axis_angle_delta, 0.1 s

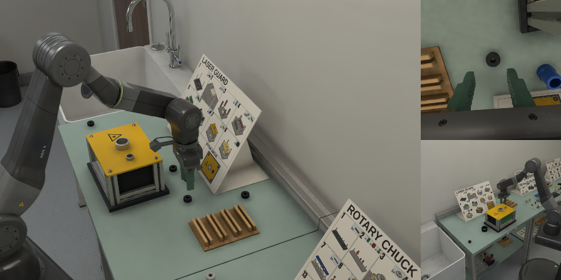R 572 -128 963, 0 0 -100, 43 90 0, 42. Base. Camera -224 -1004 1923, 59 58 -57, 69 -72 -1

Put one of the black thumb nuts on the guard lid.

position: -0.1 0.0 -0.4
